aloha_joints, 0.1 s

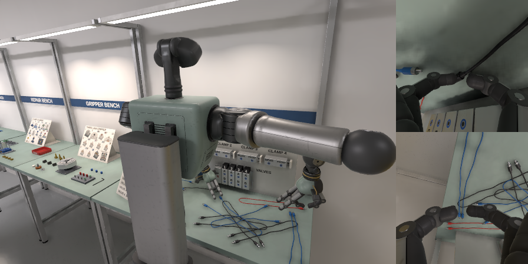R joints 86 114 -101 136 -73 -10 0, 244 -469 218, 8 3 -100, -35 94 0, 11, tips 0 -15 129, 23 102 130, 0 13 130, -23 102 130. L joints 63 30 -105 85 -36 -11 -10, 502 45 8, 11 -40 -91, 84 53 -13, 12, tips 0 15 129, 23 -103 129, 0 -14 130, -23 -102 129. Torso joints 923. Base. Camera -594 -458 793, 83 47 -31, 48 -88 -5
[1.091, 0.520, -1.829, 1.482, -0.628, -0.186, -0.172, 0.09, 0.000, 0.015, 0.129, 0.023, -0.103, 0.129, 0.000, -0.014, 0.130, -0.023, -0.102, 0.129, 1.495, 1.992, -1.764, 2.376, -1.277, -0.171, -0.005, 0.09, 0.000, -0.015, 0.129, 0.023, 0.102, 0.130, 0.000, 0.013, 0.130, -0.023, 0.102, 0.130, 0.923, 0.000, 0.000, 0.000]

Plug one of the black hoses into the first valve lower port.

[1.080, 0.513, -1.832, 1.462, -0.615, -0.183, -0.183, 0.09, 0.000, 0.015, 0.129, 0.023, -0.103, 0.129, 0.000, -0.013, 0.130, -0.023, -0.102, 0.130, 1.495, 1.992, -1.764, 2.375, -1.277, -0.171, -0.005, 0.09, 0.000, -0.015, 0.128, 0.023, 0.104, 0.129, 0.000, 0.013, 0.130, -0.023, 0.104, 0.129, 0.923, 0.000, 0.000, 0.000]
